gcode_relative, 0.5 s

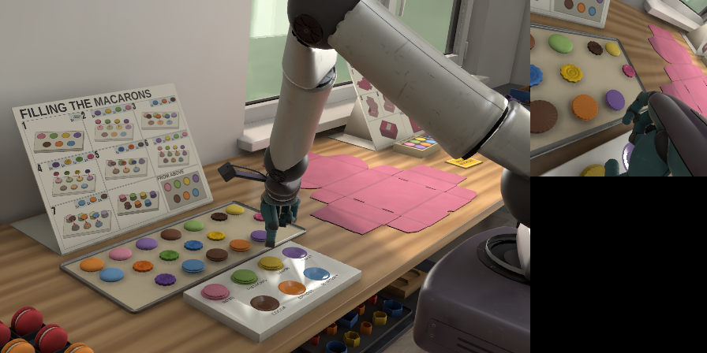R 574 -117 47, 0 0 -100, 63 -78 0, 31, tips 16 15 108, 16 79 108, 6 43 73, -10 41 63, -22 40 57. Camera -111 797 599, 57 -74 -34, -77 -63 7

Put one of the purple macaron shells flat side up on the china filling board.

G91 G1 X51.6 Y-47.8 Z-25.4 A0.0 B0.0 C0.0 S31.4
M100 (middle) 0.0 -0.1 1.3
M100 (ring) 0.0 -1.1 1.4
M100 (little) 0.8 -0.1 1.2
